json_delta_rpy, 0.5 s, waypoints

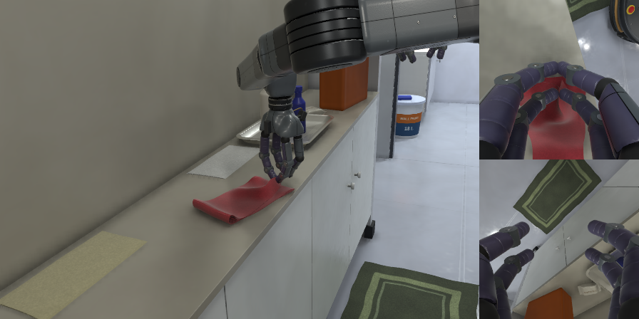R 644 -39 1124, 0 0 -100, 0 100 0, 79, tips 22 -49 176, 22 49 176, -22 49 176, -22 -49 176. L 512 489 881, 1 0 -100, -93 -37 -1, 0, tips 22 4 177, 22 -9 177, -22 -9 178, -22 9 178. Camera -434 884 1320, 89 -26 -36, -31 -95 -7

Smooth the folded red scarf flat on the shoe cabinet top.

{"right": {"position": {"x": 0.1, "y": -0.3, "z": -0.1}, "grip": 0.53, "thumb": {"thumb_x": 0.0, "thumb_y": -0.3, "thumb_z": 0.0}, "index": {"index_x": 0.0, "index_y": 0.5, "index_z": -0.3}, "middle": {"middle_x": 0.0, "middle_y": 0.5, "middle_z": -0.3}, "ring": {"ring_x": 0.0, "ring_y": -0.5, "ring_z": -0.3}}, "left": {"position": {"x": -1.2, "y": -2.4, "z": 15.0}, "thumb": {"thumb_x": 0.0, "thumb_y": -16.9, "thumb_z": -8.5}, "index": {"index_x": 0.0, "index_y": 23.8, "index_z": -11.8}, "middle": {"middle_x": 0.0, "middle_y": 25.9, "middle_z": -13.0}, "ring": {"ring_x": 0.0, "ring_y": -25.0, "ring_z": -13.0}}}
